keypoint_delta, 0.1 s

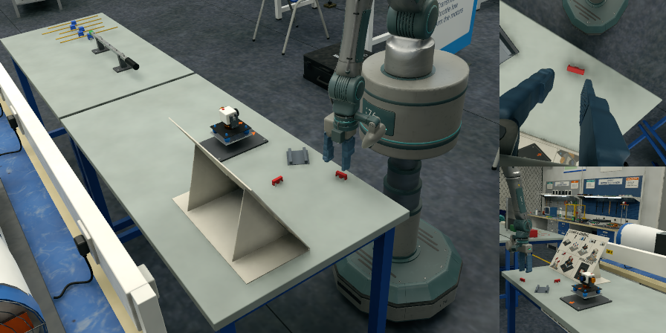R 201 851 1215, -1 100 1, 72 1 -69, 47. Base. Camera 915, -5 56 82, 100 9 0

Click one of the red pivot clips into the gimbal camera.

R503508499500501499500500498 B500500500
